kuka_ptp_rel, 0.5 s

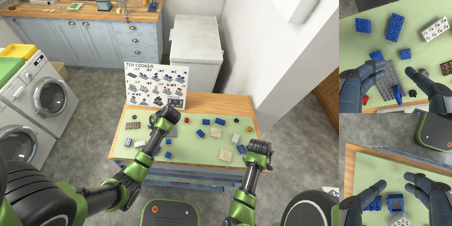R joints 23 -9 106 -29 -69 -131, 406 -416 56, 0 0 -100, -37 93 0, 32, tips 0 -25 145, 12 24 147, -12 24 147. L joints -25 9 96 -41 -105 -95, 503 104 111, 1 0 -100, 32 95 0, 34, tips 0 26 146, 12 -25 146, -12 -25 147. Torso joints 788. Base. Camera 104 6 902, 56 5 -83, 9 -100 0

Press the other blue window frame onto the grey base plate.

R: PTP_REL {A1 -0.03, A2 0.06, A3 -0.08, A4 -0.02, A5 -0.02, A6 0.02}
R: GRIP(32.1)
L: PTP_REL {A1 -2.48, A2 -9.37, A3 7.62, A4 0.91, A5 6.10, A6 -4.50}
L: GRIP(33.8)
